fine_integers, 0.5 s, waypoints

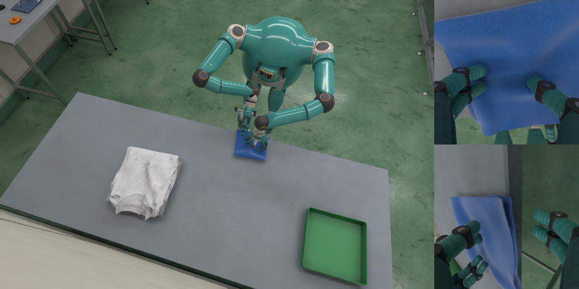R 466 -62 10, 71 0 -71, -71 0 -71, 64, tips 0 -41 145, 12 40 147, -12 40 147. L 546 24 20, 0 1 -100, -14 -99 -1, 50, tips 0 34 146, 12 -33 147, -12 -33 147. Base. Camera 1215 -7 1218, -45 -13 -88, -29 96 1
46576,-6157,983,-17604,17588,-7271,6430,0,-4113,14547,1152,4026,14659,-1151,4028,14670,54609,2367,2019,-31261,2224,1,5027,0,3431,14576,1151,-3299,14677,-1152,-3314,14689,0,0,0

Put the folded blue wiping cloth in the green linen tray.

47261,-5978,771,-17675,17607,-7235,6440,0,-4095,14548,1152,4042,14661,-1152,4039,14701,53759,2575,1923,-31180,3147,-19,5125,0,3448,14535,1152,-3310,14631,-1151,-3398,14744,-15,0,0
